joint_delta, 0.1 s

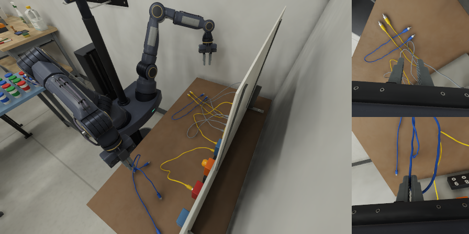R joints -28 3 -42 102 -18 54 0, 435 -363 1072, 30 -4 -95, 16 99 0, 3. L joints 80 12 49 87 -9 74 -88, 379 464 1057, 16 -25 -95, 83 55 0, 25. Torso joints 513. Base. Camera 753 -469 1652, -39 53 -76, 85 53 -6

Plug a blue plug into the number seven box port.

R473455526469460570538497 B500500500
